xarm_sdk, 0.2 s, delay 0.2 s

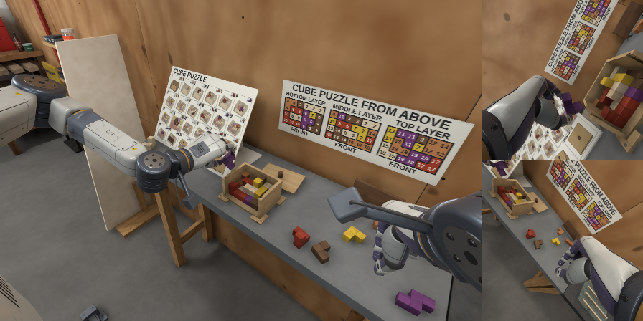R 479 -250 193, 0 0 -100, 94 35 0, 0, tips 15 36 124, 16 57 126, 6 43 74, -10 40 66, -21 39 60. L 596 172 125, 73 21 -64, -67 39 -63, 22, tips 15 -21 125, 15 -71 126, 7 -45 65, -10 -42 59, -22 -41 53. Camera 198 -224 516, 62 53 -59, 65 -76 0
right.set_servo_cartesian([479.4, -249.7, 192.9, -180.0, 0.2, 110.2])
right.set_gripper_position(0)
right.move_thumb(15.3, 36.5, 124.2)
right.move_index(15.9, 56.6, 125.9)
right.move_middle(6.0, 43.4, 74.0)
right.move_ring(-9.6, 40.2, 65.6)
right.move_little(-21.4, 39.1, 59.5)
left.set_servo_cartesian([595.8, 172.5, 125.4, -135.5, 25.5, -97.4])
left.set_gripper_position(196)
left.move_thumb(14.7, -20.8, 124.7)
left.move_index(15.4, -71.4, 125.8)
left.move_middle(6.6, -44.5, 65.4)
left.move_ring(-9.9, -42.0, 58.5)
left.move_little(-21.8, -40.8, 53.0)

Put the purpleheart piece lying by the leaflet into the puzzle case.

right.set_servo_cartesian([479.6, -249.8, 193.2, -180.0, 0.2, 110.2])
right.move_thumb(14.9, 36.3, 124.5)
right.move_index(15.8, 56.5, 125.9)
right.move_middle(6.0, 43.5, 73.7)
right.move_ring(-9.6, 40.1, 65.7)
right.move_little(-21.2, 39.1, 59.6)
left.set_servo_cartesian([608.4, 150.6, 131.6, -141.5, 43.6, -120.2])
left.set_gripper_position(63)
left.move_thumb(15.7, -27.8, 122.6)
left.move_index(16.1, -64.2, 124.7)
left.move_middle(6.7, -44.6, 65.4)
left.move_ring(-10.1, -41.3, 59.0)
left.move_little(-21.6, -40.8, 52.9)
